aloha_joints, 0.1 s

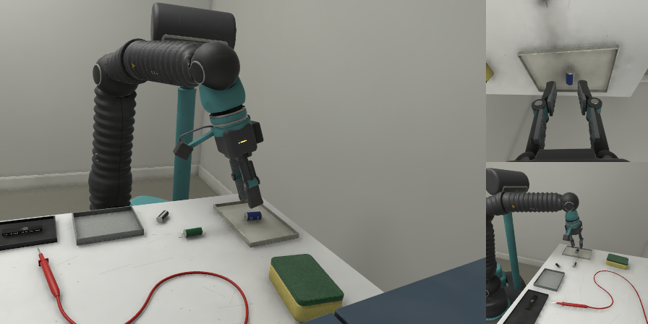R joints -58 1 86 16 80 107, 259 439 55, -11 33 -94, -77 -62 -13, 32. Torso joints 116. Camera 839 570 309, -92 -24 -31, -28 95 11
[-1.017, 0.012, 1.501, 0.271, 1.401, 1.872, 0.33, 0.116]

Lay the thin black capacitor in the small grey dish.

[-1.008, -0.082, 1.555, 0.158, 1.367, 1.632, 0.29, 0.116]
